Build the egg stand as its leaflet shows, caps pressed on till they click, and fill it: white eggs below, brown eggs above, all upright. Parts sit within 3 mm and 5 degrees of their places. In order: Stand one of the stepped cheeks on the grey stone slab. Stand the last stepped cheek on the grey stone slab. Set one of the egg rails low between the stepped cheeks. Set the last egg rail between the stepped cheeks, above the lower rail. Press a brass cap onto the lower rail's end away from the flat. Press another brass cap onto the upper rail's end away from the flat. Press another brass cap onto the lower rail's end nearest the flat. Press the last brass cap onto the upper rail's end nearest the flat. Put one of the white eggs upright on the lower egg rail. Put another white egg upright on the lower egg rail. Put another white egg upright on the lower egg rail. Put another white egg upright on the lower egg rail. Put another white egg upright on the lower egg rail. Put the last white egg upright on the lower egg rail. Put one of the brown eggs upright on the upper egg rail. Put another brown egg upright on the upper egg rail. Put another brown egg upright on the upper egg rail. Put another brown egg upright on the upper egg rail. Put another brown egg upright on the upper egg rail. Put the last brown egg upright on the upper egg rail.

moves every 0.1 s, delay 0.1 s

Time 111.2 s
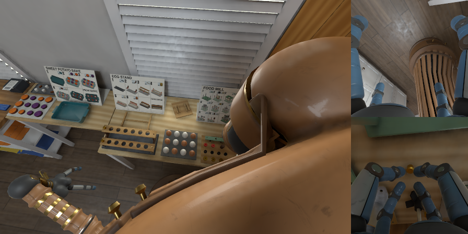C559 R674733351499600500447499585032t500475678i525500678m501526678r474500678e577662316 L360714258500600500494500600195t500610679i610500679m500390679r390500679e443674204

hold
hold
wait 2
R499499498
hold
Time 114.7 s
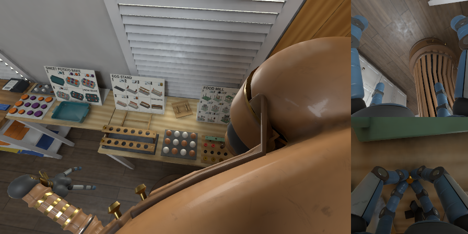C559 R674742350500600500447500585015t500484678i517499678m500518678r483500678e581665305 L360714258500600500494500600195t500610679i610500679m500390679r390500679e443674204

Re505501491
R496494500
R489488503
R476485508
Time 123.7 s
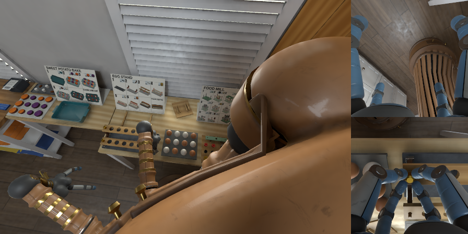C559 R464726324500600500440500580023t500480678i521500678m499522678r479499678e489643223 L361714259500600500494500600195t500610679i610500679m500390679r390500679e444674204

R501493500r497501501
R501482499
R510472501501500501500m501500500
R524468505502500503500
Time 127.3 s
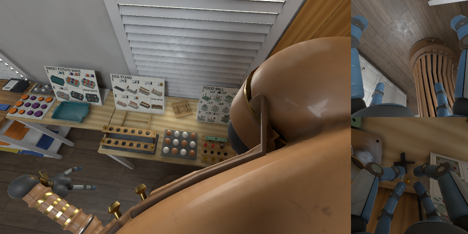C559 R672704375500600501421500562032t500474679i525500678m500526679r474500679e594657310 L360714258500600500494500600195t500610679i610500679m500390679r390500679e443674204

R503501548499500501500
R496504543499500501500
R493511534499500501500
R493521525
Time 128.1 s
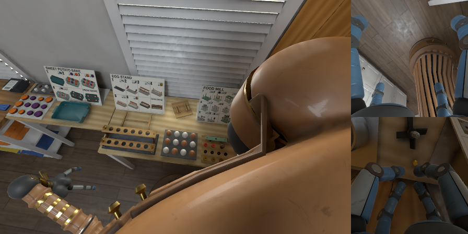C559 R675717403494600495421498562032t500474679i525500678m500526679r474500679e607637332 L360714258500600500494500600195t500610679i610500679m500390679r390500679e443674203

R488533506500500500500
R488525506
R490515504
R494507500
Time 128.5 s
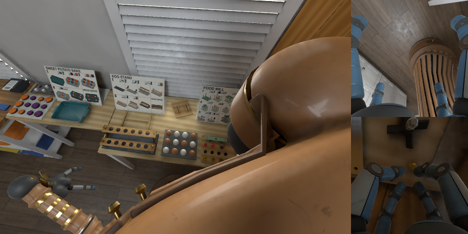C559 R671731407493600495421498562032t500474679i525500678m500526679r474500679e607633336 L360714258500600500494500600195t500610679i610500679m500390679r390500679e443674203

hold
hold
hold
hold
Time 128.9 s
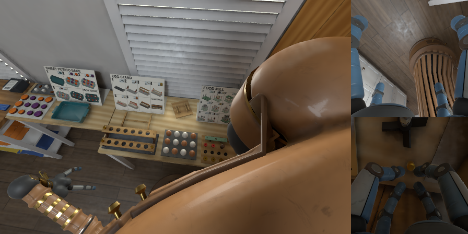C559 R670733407494600495421498562032t500474679i525500678m500526679r474500679e606634336 L360714258500600500494500600195t500610679i610500679m500390679r390500679e443674203

hold
R498498498
hold
hold
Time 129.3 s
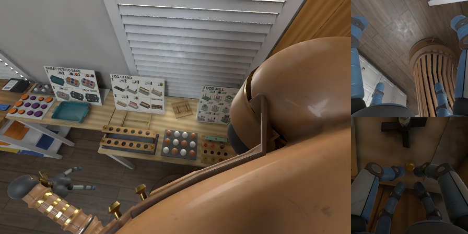C559 R669733407494600495422498562032t500474679i525500678m500526679r474500679e606635336 L360714258500600500494500600195t500610679i610500679m500390679r390500679e443674203

hold
hold
R502495494
R503493490
R503497490
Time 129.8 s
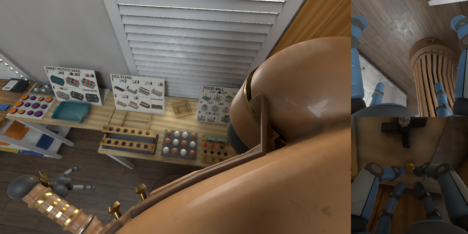C559 R670732406494600496421498562032t500474679i525500678m500526679r474500679e606636335 L360714258500600500494500600195t500610679i610500679m500390679r390500679e443674203

R502503493
R501503496
hold
hold
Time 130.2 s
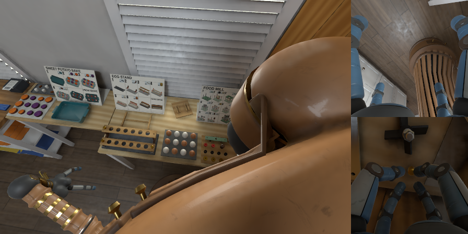C559 R671733404494600496422498562032t500474679i525500678m500526679r474500679e606637333 L360714258500600500494500600195t500610679i610500679m500390679r390500679e443674204

hold
R496505498
R494512498
R494515499
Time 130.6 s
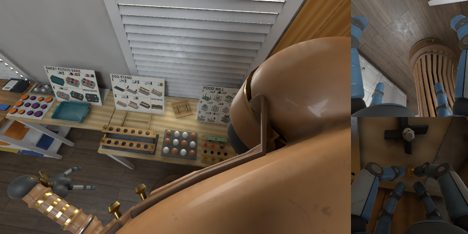C559 R670734404494600496422498562032t500474679i525500678m500526679r474500679e605637333 L360714258500600500494500600195t500610679i610500679m500390679r390500679e443674204

R496513500
R497511499
R499509499
R500504499
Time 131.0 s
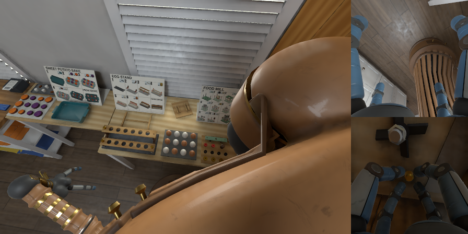C559 R669740404494600495422498562032t500474679i525500678m500526679r474500679e606636335 L360714258500600500494500600195t500610679i610500679m500390679r390500679e443674203

hold
hold
hold
Rt500503500i498500501m500497500r503500500
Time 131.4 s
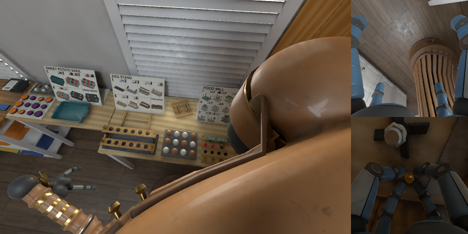C559 R669742404494600495422498562032t500474679i525500678m500526679r474500679e606635335 L360714258500600500494500600195t500610679i610500679m500390679r390500679e443674204

Rt500505500i496500501m500495500r505500500
Rt500505500m500495500
Rt500505500i494500500m500495500r505500500
Rt500505500i494500500m500495500r505500500
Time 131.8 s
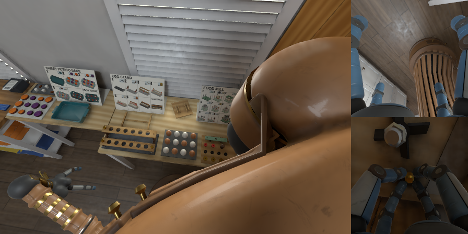C559 R669742404494600496422498562023t500479679i522500679m500521679r479500679e606635335 L360714258500600500494500600195t500610679i610500679m500390679r390500679e443674203

Rt500505500i494500500m500494500r505500500
Rt500505500i493500499m500494500r506500500
Rt500502498i495500497m500496497r503500498
Rt500506496i490500494m500491494r509500495
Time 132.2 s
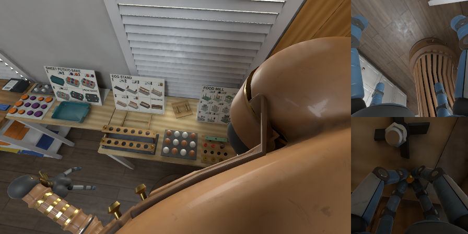C559 R669741404494600496422498562016t500482680i518500681m500518681r482500680e606635335 L360714258500600500494500600195t500610679i610500679m500390679r390500679e443674204

Rt500510494i485500491m500485491r514500491
R500496499t500511494i484500491m500485491r515500491
R501487499
R503478498
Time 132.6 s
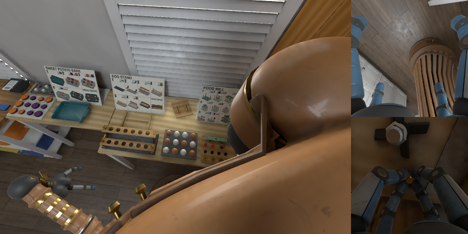C559 R669741404494600496421498562014t500483679i517500679m500517679r483500679e606635335 L360714258500600500494500600195t500610679i610500679m500390679r390500679e443674203

R506472498m500486492
R509469498
R511467499500500500500
R510467499501500499500
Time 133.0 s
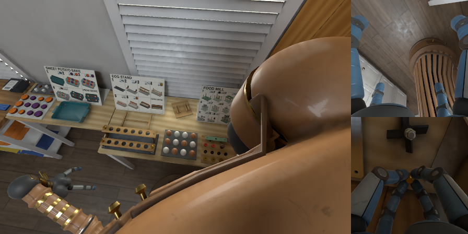C559 R672728404494600496422498562014t500483679i517500679m500517678r483500678e605638333 L360714258500600500494500600195t500610679i610500679m500390679r390500679e443674204

R507466498
R504466497
R502465494501500499500
R502466486502500498500
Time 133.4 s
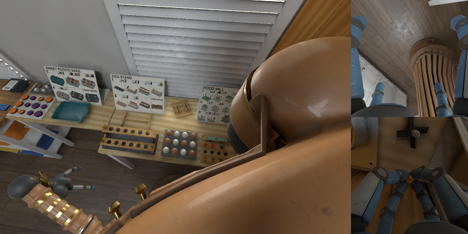C559 R675714403496600497422499562014t500483679i517500679m500517678r483500678e606639331 L360714258500600500494500600195t500610679i610500679m500390679r390500679e443674203

R503473468502500498500
R504481451502500498500
R497489443502500498500
R487494443502500497500
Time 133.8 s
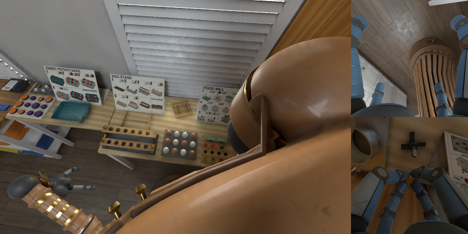C559 R677703388501600501421500562014t500483679i517500679m500517678r483500678e601649320 L360714258500600500494500600195t500610679i610500679m500390679r390500679e443674203

R469498452502500497500
R452499463502501497500
R442499473502502498500
R439499479502502499500
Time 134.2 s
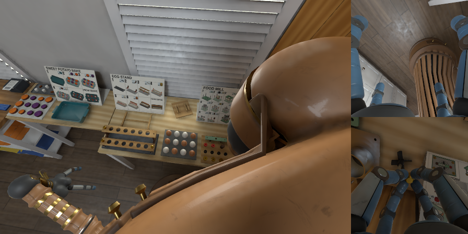C559 R661701370507600506422501563014t500483679i517500679m500517678r483500678e584664304 L360714258500600500494500600195t500610679i610500679m500390679r390500679e443674204

R439500484502502500500
R438502487502502501500
R437503490503502501500
R436502491503502501500
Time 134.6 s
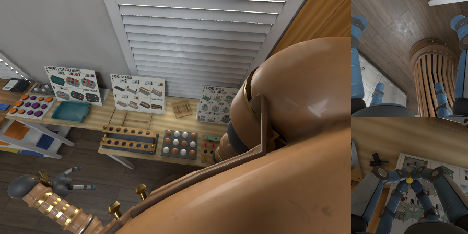C559 R634701364509599510424500565014t500483679i517500679m500517678r483500678e564672291 L360714258500600500494500600195t500610679i610500679m500390679r390500679e443674204

R436501491503503502500
R436502490503503503500
R436501490503502503500e462500470
R435500491502502504500e463498471
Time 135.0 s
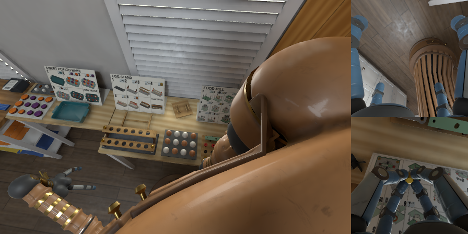C559 R606702361508599515427495568014t500483679i517500679m500517678r483500678e546674277 L360714258500600500494500600195t500610679i610500679m500390679r390500679e443674204

R436500491502502505500
R437501491502501505500
R439500492501502506500
R440499493500502506500e479494479
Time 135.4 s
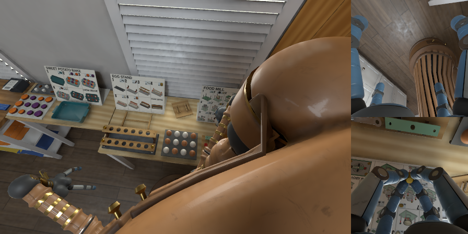C559 R578702358503598518430489570014t500483679i517499679m500517678r483500678e530673263 L360714259500600500494500600195t500610679i610500679m500390679r390500679e444674204

R439500493499502506500e479493480
R438500492499502506500e481492480
R439500491498501506500e484491480
R440501490498502506500e485491481
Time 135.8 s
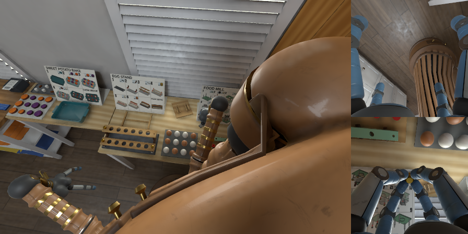C559 R550701355496598517433485573014t500483679i517499679m500517678r483500678e521669253 L360714259500600500494500600195t500610679i610500679m500390679r390500679e444674204

R438501490498502506500e486492482
R437500490497502505500e488493485
R437499491497502505500e490493488
R437499491497502505500e491494491
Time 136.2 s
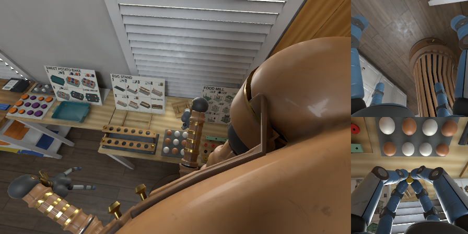C559 R522702351489599513437483576014t500483679i517499679m500517678r483500678e515665245 L361714259500600500494500600195t500610679i610500679m500390679r390500679e444674204

R438498492498502504500e492496494
R439498493498501503500e493497498
R440500493497501502500e494499504
R442501492495501501500e493500510
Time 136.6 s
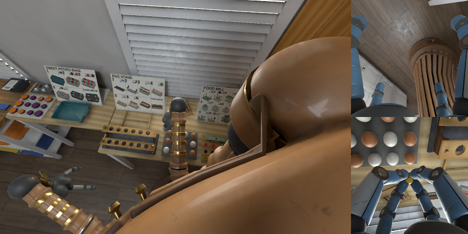C559 R494701348486599510440484578014t500483679i517499679m500517678r483500678e512663242 L361714259500600500494500600195t500610679i610500679m500390679r390500679e444674204

R445504493494500498500m500487493e492502517
R451507494494500496500e491503521
R465511496494500496500e491502519
R480512499496500497500
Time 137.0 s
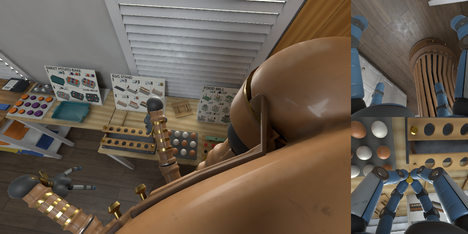C559 R470704344492600501440495580014t500483679i517499679m500517678r483500678e508664249 L361714259500600500494500600195t500610679i610500679m500390679r390500679e444674204

R492507500498499499500
hold
R502499499500500501500t500509495i486500492m500489494r512499493
Rt500507496i489500494m500491496r510499495
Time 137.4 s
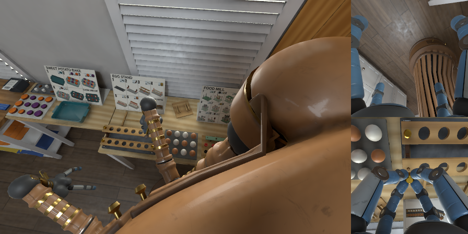C559 R467706344494600497440499580014t500483679i517499679m500517678r483500678e507664253 L361714258500600500494500600195t500610679i610500679m500390679r390500679e444674204

R501501500
R501507500
R501513500
R502514499
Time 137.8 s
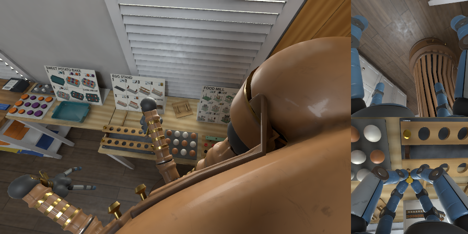C559 R467709344494600497440499580015t500483678i517500679m500518679r482500679e507664252 L361714258500600500494500600195t500610679i610500679m500390679r390500679e444674204

R502512499
R502507499t500508496i488500494m500489495r511500494
hold
hold
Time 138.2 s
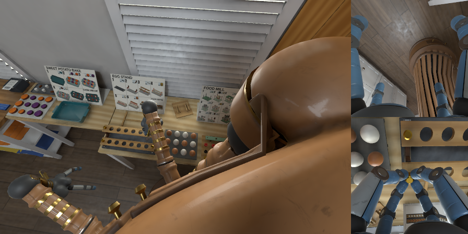C559 R467713344494600497440498580015t500483678i517500679m500518679r483500679e508665251 L361714258500600500494500600195t500610679i610500679m500390679r390500679e444674204

R501499500
hold
R501500501
hold
R501501500
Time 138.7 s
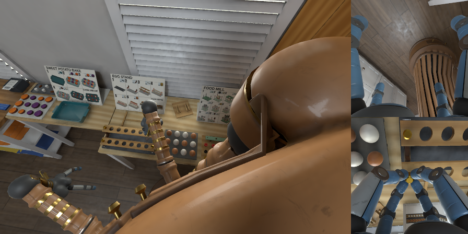C559 R467713344494600497440498580015t500483679i517500679m500518679r483500679e508665251 L361714258500600500494500600195t500610679i610500679m500390679r390500679e444674204

R501503500
R501503500
R502503500
Ri487499493m500488493r513500493
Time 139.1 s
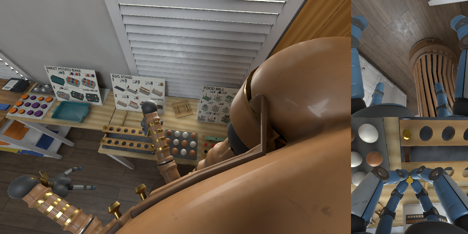C559 R466714345494600497440498580015t500483678i517500679m500518679r483500679e508665252 L361714259500600500494500600195t500610679i610500679m500390679r390500679e444674204

Rt500509495i485499492m500486492r514500493
R501502500i484499491m499485491r514500492
Rm499486492
Ri485500491
hold
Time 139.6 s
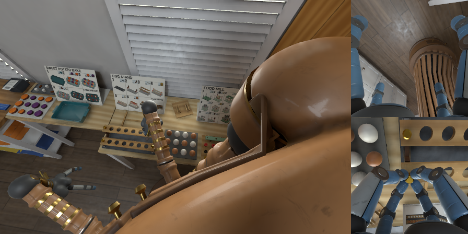C559 R466714345494600497440498580014t500483678i517499679m500517679r483500678e508665252 L361714259500600500494500600195t500610679i610500679m500390679r390500679e444674204

R502498500
R502495499
Rt500508496i487500494m500488494r512500494
R501498499t500507497i490500495m500490495r510500495
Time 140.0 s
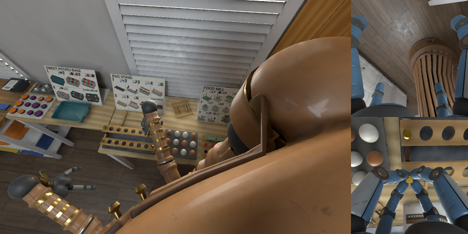C559 R467713345494600497440498580014t500483678i517499679m500517679r483500678e508665252 L361714259500600500494500600195t500610679i610500679m500390679r390500679e444674204

hold
Rt500507496i489500494
hold
hold
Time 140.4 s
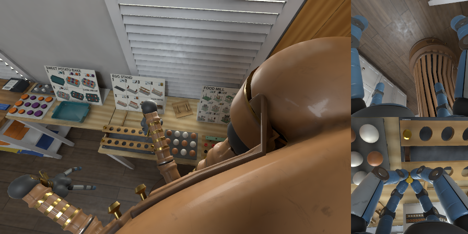C559 R466713344494600497440498580015t500483679i517499679m500517679r483500679e508665252 L361714258500600500494500600195t500610679i610500679m500390679r390500679e444674204

hold
hold
R503500500
hold
hold
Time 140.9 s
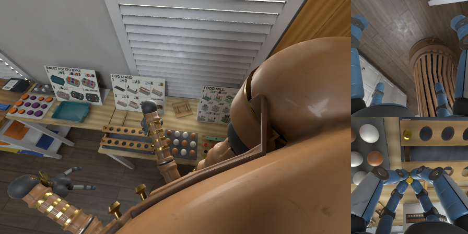C559 R467713344494600497440498580015t500483679i517499679m500517679r483500679e508665252 L361714258500600500494500600195t500610679i610500679m500390679r390500679e444674204

hold
R502500499
R502501498
R502501499
R502502500
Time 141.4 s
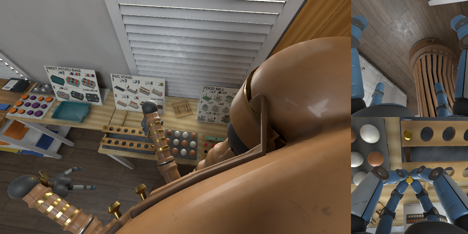C559 R467714344494600497440498580015t500483679i517499679m500517679r483500679e508665251 L361714258500600500494500600195t500610679i610500679m500390679r390500679e444674204

R502504500
R502504499
hold
R501500500
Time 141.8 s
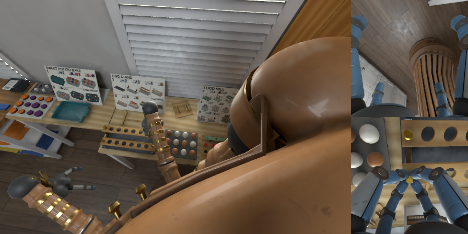C559 R467715344494600497440498580015t500483678i517499679m500517679r483500679e509665251 L361714258500600500494500600195t500610679i610500679m500390679r390500679e444674204

hold
hold
R501503499t500509495i487500493m500487493r513500493
R501506499t500513493i481500489m500481489r519500489
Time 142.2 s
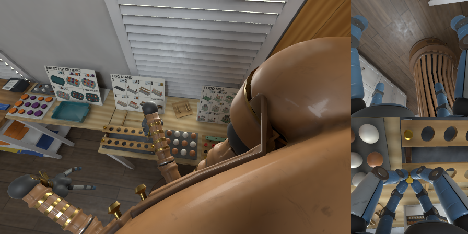C559 R467715344494600497440498580015t500483678i517499679m500517679r483500679e509665251 L361714258500600500494500600195t500610679i610500679m500390679r390500679e444674204

R501507500t500514492i480500488m500480488r520500488
R501506500
R501506499t500515491i477500486m499477486r522500487
Rt500517490i474500484m499475484r525500485
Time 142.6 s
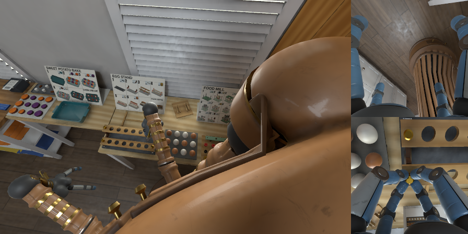C559 R467717345494600498440498580013t500484678i516500679m500517678r483500678e509665251 L361714259500600500494500600195t500610679i610500679m500390679r390500679e444674204

Rt500519489i472500482m499472482r527500483
hold
R501504499
R501499500e496499500
R502495500
R502495500t499517489i475500484m500475484r524500485
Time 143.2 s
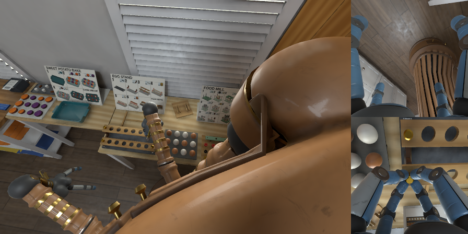C559 R467717344494600497440498580013t500484678i516499679m500517678r483500678e508665251 L361714259500600500494500600195t500610679i610500679m500390679r390500679e444674204

Rt499518489i473500483m500474483r526500484
Rt499519488i472500482m500472482r527500483
hold
Rt500514491i478500487m499479487r521500487
R501499500t500505497i492500496m500492496r507500496
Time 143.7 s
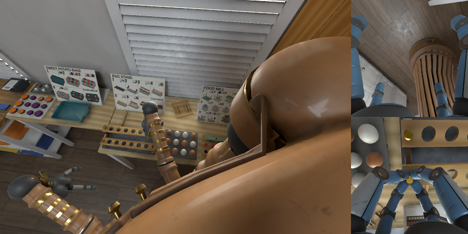C559 R467716344494600497440498580014t500484678i517499679m500517678r483500678e508664251 L361714258500600500494500600195t500610679i610500679m500390679r390500679e444674204

R501500500t500499500i501500500m500501500r499500500
Rt500499500i501500500m500501500r499500500
Rt500499500i501500500m500502500r499500500
Rt500498499i501500499m500502499r498500499
Rt500495499i506500499m500505499r494500499
